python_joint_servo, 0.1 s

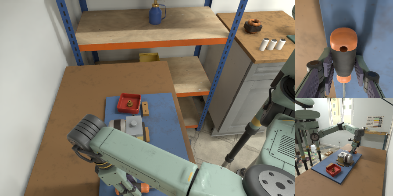R joints -42 109 98 88 69 106 144, 710 41 41, -31 24 -92, -17 -97 -19, 31. Torso joints 619. Camera 710 239 632, -16 -67 -73, -97 23 0
arm.servo_j([-0.740, 1.896, 1.705, 1.540, 1.197, 1.851, 2.517])
arm.gripper.move(0.031)
torso.move(0.619)

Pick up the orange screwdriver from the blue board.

arm.servo_j([-0.741, 1.912, 1.690, 1.533, 1.184, 1.869, 2.521])
arm.gripper.move(0.020)
